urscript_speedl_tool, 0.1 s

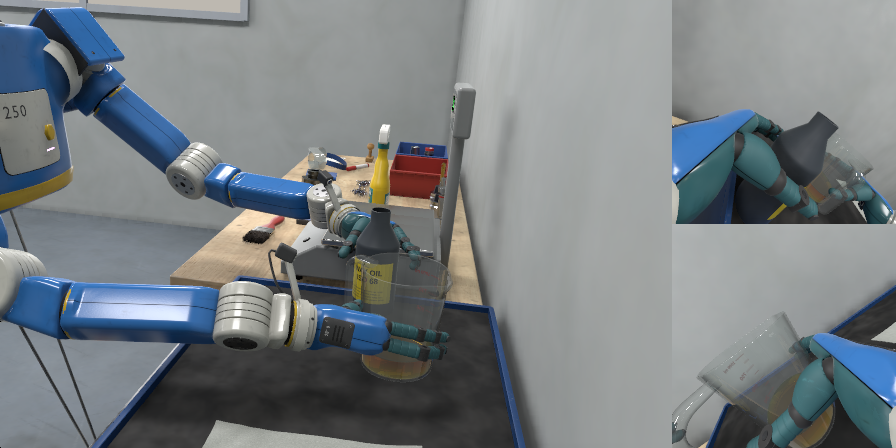R 113 369 734, 65 23 72, 74 0 -67, 96, tips 15 -25 116, 21 119 117, 4 119 117. L 93 338 911, -6 20 -98, -100 0 6, 96, tips 15 12 123, 21 -106 124, 4 -106 125. Camera 433, 2 30 95, 100 -6 0

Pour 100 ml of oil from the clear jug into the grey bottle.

speedl(in_tool([0.000, 0.000, 0.000, 0.00, 0.00, 0.00]), a=5) # right
rq_move(0) # right
set_thumb([0.000, 0.015, 0.010]) # right
set_index([0.000, 0.009, -0.002]) # right
set_middle([0.000, 0.000, 0.000]) # right
speedl(in_tool([0.000, 0.000, 0.000, 0.00, 0.00, 0.00]), a=5) # left
rq_move(6) # left
set_thumb([0.000, 0.000, 0.000]) # left
set_index([0.000, 0.016, 0.002]) # left
set_middle([0.000, 0.000, 0.000]) # left
